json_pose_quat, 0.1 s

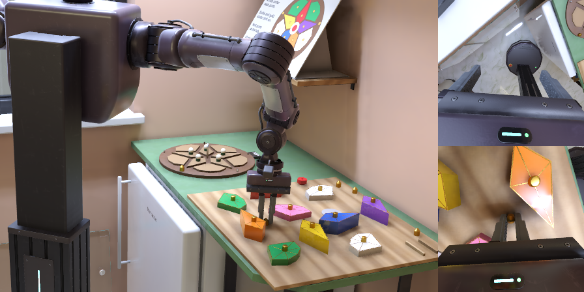R 136 -485 28, -12 -3 -99, -24 97 0, 14. L 358 216 415, 0 0 -100, 0 -100 0, 110. Base. Camera -1447 -763 755, 92 24 -32, 27 -96 5
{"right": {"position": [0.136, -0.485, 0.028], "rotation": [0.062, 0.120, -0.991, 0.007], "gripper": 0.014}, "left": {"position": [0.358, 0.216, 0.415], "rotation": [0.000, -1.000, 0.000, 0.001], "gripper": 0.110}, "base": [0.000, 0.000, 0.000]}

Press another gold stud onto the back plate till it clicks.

{"right": {"position": [0.136, -0.486, 0.028], "rotation": [0.061, 0.120, -0.991, 0.007], "gripper": 0.000}}
